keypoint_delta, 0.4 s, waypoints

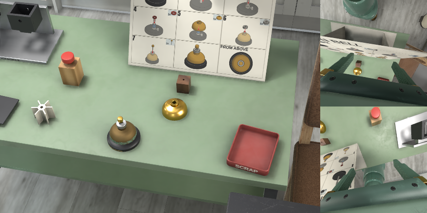R -234 860 1243, 0 100 0, -96 0 30, 110. L 132 860 1184, 0 100 0, 96 0 -30, 110. Base. Camera 1114, -4 75 66, 100 6 0

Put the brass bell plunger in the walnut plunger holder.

R500500499 L500500499 B502503490
